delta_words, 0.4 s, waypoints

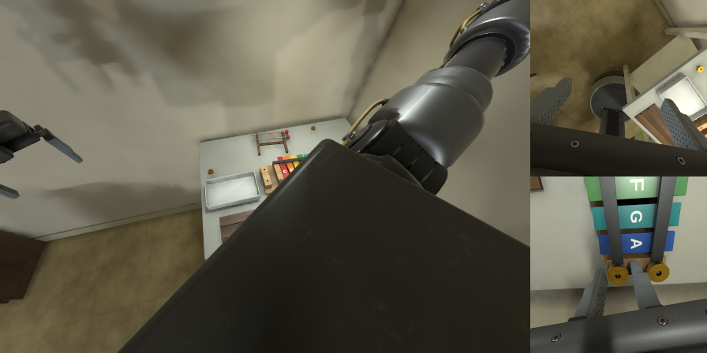R 482 606 507, 0 100 0, -40 0 92, 31. L -473 315 209, 0 100 0, 66 0 75, 110. Base. Head -49 57. Camera 688, 0 84 54, 100 0 0

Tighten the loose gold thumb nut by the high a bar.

R right 0 tipaway 0 close 10 L right 0 B500500500 E501500
